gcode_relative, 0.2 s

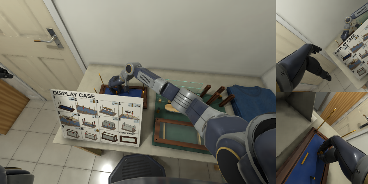R 555 64 850, 1 1 -100, 21 98 1, 4, tips 15 36 124, 23 55 125, 6 55 126, -10 41 59, -21 40 53. L 382 407 1192, 18 -11 -98, -85 49 -21, 96, tips 15 12 123, 21 -106 124, 4 -106 125, -13 -107 122, -28 -104 102. Base. Head -9 56. Camera 103 -8 1509, 54 -8 -83, -15 -99 0

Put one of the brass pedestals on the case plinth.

T1 G91 G1 X0.0 Y0.0 Z0.0 A0.0 B0.0 C0.0 S4.8
T1 M100 (thumb) 0.0 -5.1 1.0
T1 M100 (index) 0.2 3.2 0.3
T1 M100 (middle) 0.0 3.1 0.3
